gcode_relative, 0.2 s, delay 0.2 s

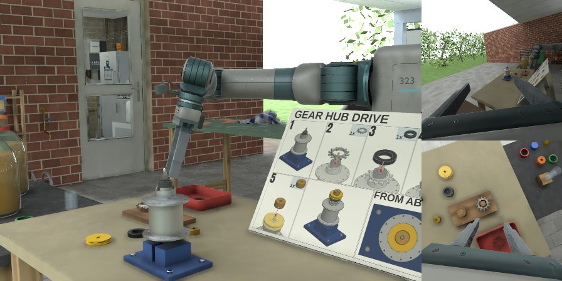R 406 -571 102, 19 -19 -96, -72 -69 -1, 71. L 653 355 302, 35 -93 -10, -93 -35 4, 128. Base. Camera 1398 176 333, -84 -53 -12, -53 85 -1

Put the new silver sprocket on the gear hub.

T1 G91 G1 X19.6 Y-6.6 Z-11.9 A-1.2 B-0.8 C1.9 S74.7
